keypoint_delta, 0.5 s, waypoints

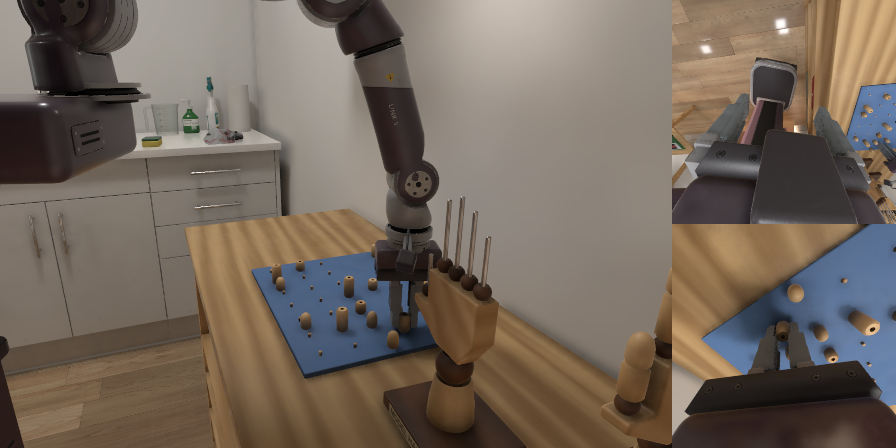R 107 362 632, -1 100 0, -100 -1 0, 18. L -470 119 868, 0 100 0, 100 0 8, 94. Base. Camera 394, 0 31 95, 100 0 0

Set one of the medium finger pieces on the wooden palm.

R500369452484500500518500500 L500500500500500500500500500 B500500500
